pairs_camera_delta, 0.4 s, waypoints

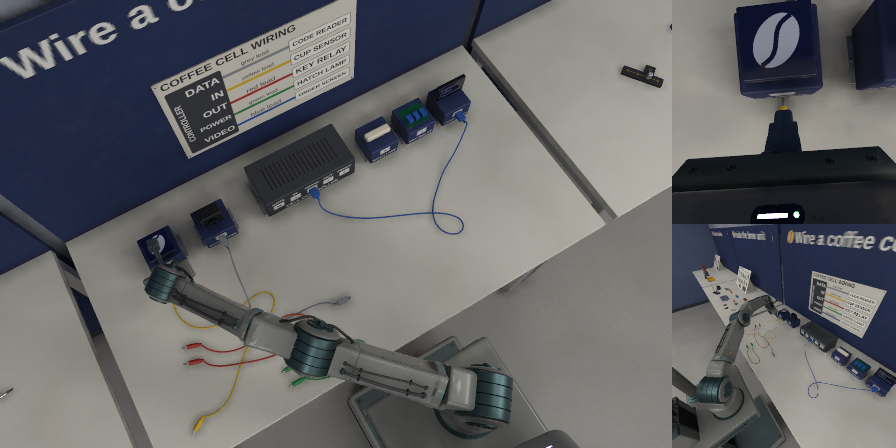R -412 125 1448, -21 -1 98, 87 -46 18, 0. Base. Camera 1441, -1 -36 -93

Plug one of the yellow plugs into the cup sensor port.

position x=-10 y=-16 z=+7 rotation rx=+1.5 ry=-0.6 rz=+0.2 | base forward=+0 left=+0 turn_left=+0.0
